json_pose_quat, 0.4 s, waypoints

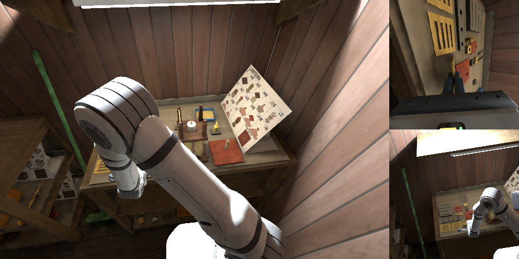R 451 333 53, 81 3 -59, 59 2 81, 4. Head -6 46. Camera 3 142 722, 69 -7 -72, -10 -100 0
{"arm": {"position": [0.451, 0.333, 0.053], "rotation": [0.315, 0.619, 0.641, 0.326], "gripper": 0.004}, "head": [-0.097, 0.809]}

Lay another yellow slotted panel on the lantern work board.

{"arm": {"position": [0.451, 0.334, 0.048], "gripper": 0.005}, "head": [-0.097, 0.808]}
